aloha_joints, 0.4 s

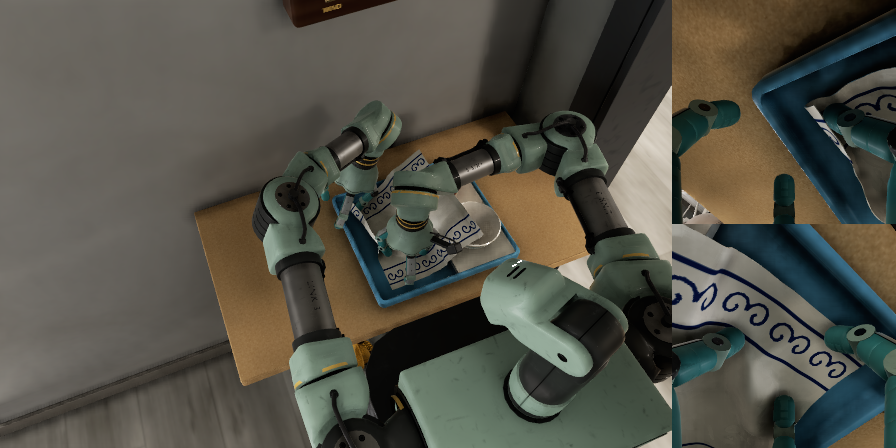R joints 88 20 -92 114 -127 107 140, 406 -33 23, 0 1 -100, -18 98 1, 67, tips 0 -41 147, 37 21 147, -36 21 147. L joints 98 0 -109 63 -122 114 -67, 569 49 37, 0 33 -94, 0 -94 -33, 71, tips 0 41 147, 39 -22 147, -39 -22 146. Torso joints 255. Base. Camera -74 246 1006, 53 -15 -84, -35 -94 -5
[1.703, 0.008, -1.908, 1.104, -2.123, 1.995, -1.173, 0.50, 0.000, 0.041, 0.147, 0.039, -0.022, 0.147, -0.039, -0.022, 0.146, 1.541, 0.349, -1.599, 1.993, -2.208, 1.868, 2.443, 0.47, 0.000, -0.041, 0.147, 0.037, 0.021, 0.147, -0.036, 0.021, 0.147, 0.255, 0.000, 0.000, 0.000]

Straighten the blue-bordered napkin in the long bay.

[1.702, 0.005, -1.913, 1.099, -2.125, 1.997, -1.175, 0.50, 0.000, 0.042, 0.147, 0.039, -0.022, 0.147, -0.039, -0.022, 0.147, 1.534, 0.348, -1.607, 1.989, -2.212, 1.866, 2.444, 0.51, 0.000, -0.042, 0.147, 0.039, 0.022, 0.148, -0.039, 0.020, 0.148, 0.255, 0.000, 0.000, 0.000]
